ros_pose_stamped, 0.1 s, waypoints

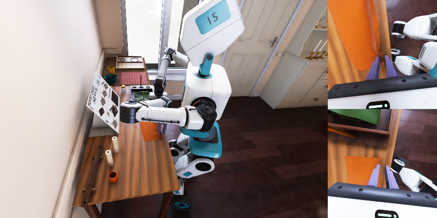R 310 -170 30, 0 0 -100, -95 -32 0, 20. L 238 40 29, 0 0 -100, -94 -33 0, 20. Base. Camera 182 759 837, 6 -77 -64, -98 -15 9
right_pose: {position: {x: 0.3100, y: -0.1701, z: 0.0299}, orientation: {x: -0.813, y: 0.582, z: -0.001, w: 0.001}}
right_gripper: {position: 0.0202}
left_pose: {position: {x: 0.2380, y: 0.0402, z: 0.0291}, orientation: {x: -0.816, y: 0.579, z: -0.001, w: 0.002}}
left_gripper: {position: 0.0201}
base: {forward: 0.0000, left: 0.0000, turn_left: 0.000}

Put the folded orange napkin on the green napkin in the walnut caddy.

right_pose: {position: {x: 0.3066, y: -0.1670, z: 0.0762}, orientation: {x: -0.817, y: 0.577, z: -0.001, w: -0.001}}
right_gripper: {position: 0.0602}
left_pose: {position: {x: 0.2390, y: 0.0523, z: 0.0795}, orientation: {x: -0.816, y: 0.578, z: -0.001, w: 0.001}}
left_gripper: {position: 0.0551}
